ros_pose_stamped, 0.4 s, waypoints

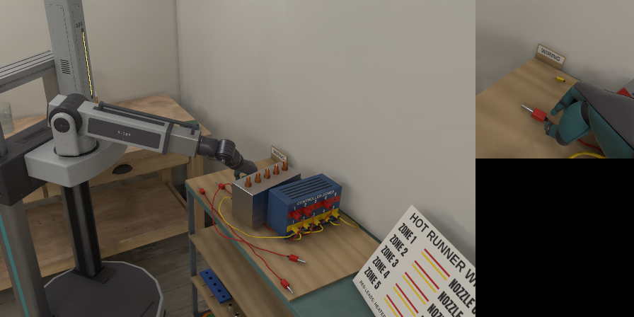R 586 324 886, -18 16 -97, 65 76 0, 2, tips 15 32 122, 16 63 122, 6 36 87, -9 31 78, -18 32 70. Base. Camera 1206 -1182 1884, -35 80 -48, 92 40 1
pose: {position: {x: 0.5862, y: 0.3244, z: 0.8861}, orientation: {x: -0.343, y: -0.932, z: -0.042, w: 0.113}}
gripper: {position: 0.0021}
thumb: {thumb_x: 0.0153, thumb_y: 0.0323, thumb_z: 0.1221}
index: {index_x: 0.0157, index_y: 0.0625, index_z: 0.1223}
middle: {middle_x: 0.0061, middle_y: 0.0364, middle_z: 0.0870}
ring: {ring_x: -0.0086, ring_y: 0.0313, ring_z: 0.0779}
little: {little_x: -0.0182, little_y: 0.0321, little_z: 0.0701}
base: {forward: 0.0000, left: 0.0000, turn_left: 0.000}

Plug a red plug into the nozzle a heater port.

pose: {position: {x: 0.5854, y: 0.3248, z: 0.8750}, orientation: {x: -0.348, y: -0.930, z: -0.042, w: 0.113}}
gripper: {position: 0.0022}
thumb: {thumb_x: 0.0154, thumb_y: 0.0321, thumb_z: 0.1221}
index: {index_x: 0.0153, index_y: 0.0627, index_z: 0.1226}
middle: {middle_x: 0.0061, middle_y: 0.0365, middle_z: 0.0868}
ring: {ring_x: -0.0087, ring_y: 0.0312, ring_z: 0.0768}
little: {little_x: -0.0174, little_y: 0.0320, little_z: 0.0706}
base: {forward: -0.0001, left: 0.0000, turn_left: 0.000}
